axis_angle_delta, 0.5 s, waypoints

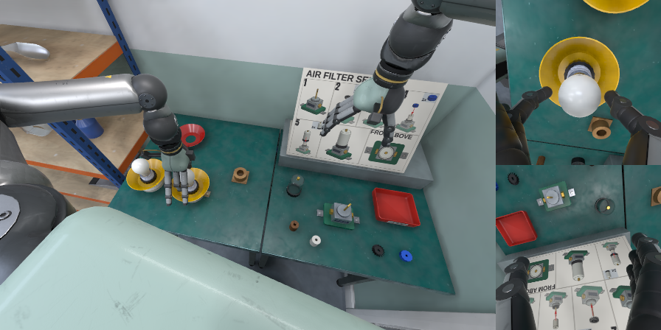R 557 -89 1113, 0 0 -100, 0 100 0, 126, tips 0 -75 145, 23 74 147, 0 74 147, -23 74 147. L 372 352 915, -1 0 -100, 95 31 0, 68, tips 0 44 145, 23 -103 129, 0 -42 146, -23 -96 135. Base. Camera 122 29 1491, 53 21 -82, 37 -93 0

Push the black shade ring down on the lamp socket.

right position: 0.0 0.0 0.0; index: 0.0 0.0 0.0; middle: 0.0 0.0 0.0; ring: 0.0 0.0 0.0
left position: 0.0 0.0 -2.7; gripper: 6.9; thumb: 0.0 0.1 0.0; index: 0.0 0.0 0.1; middle: 0.0 0.0 0.0; ring: 0.0 -0.4 -0.4
base: 0.0 0.0 0.0
